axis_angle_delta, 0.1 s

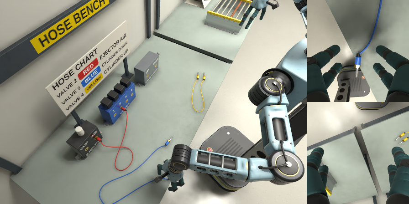R 404 -177 315, 0 0 -100, 0 100 0, 112, tips 19 -66 131, 19 66 131, -19 66 131, -19 -66 131. L 105 667 50, 1 17 -99, 100 -9 0, 60, tips 19 38 131, 19 -38 131, -19 -38 131, -19 38 131. Base. Camera 0 843 913, 44 -36 -82, -63 -78 1

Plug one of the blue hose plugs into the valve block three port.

right position: 0.0 0.0 0.0; rotation: -0.68 -0.71 0.19 0.1
left position: 0.0 0.0 -0.2; rotation: 0.19 -0.17 -0.97 1.0; gripper: 5.8; thumb: 0.0 -0.3 0.0; index: 0.0 0.3 0.0; middle: 0.0 0.3 0.0; ring: 0.0 -0.3 0.0
base: 0.0 0.0 0.0
